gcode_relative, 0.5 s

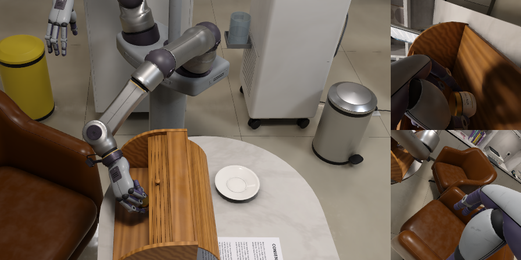R 471 -20 298, 0 0 -100, 86 51 0, 106, tips 16 -12 136, 28 115 137, 6 116 138, -18 116 134. L 639 529 73, -46 49 -74, -69 -72 -6, 13, tips 16 -24 136, 25 -76 138, 5 -32 79, -11 -28 70. Camera 1242 1202 1228, -56 -46 -68, -68 73 6

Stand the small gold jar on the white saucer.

T2 G91 G1 X7.0 Y-12.6 Z12.7 A0.0 B0.0 C0.0 S0.0
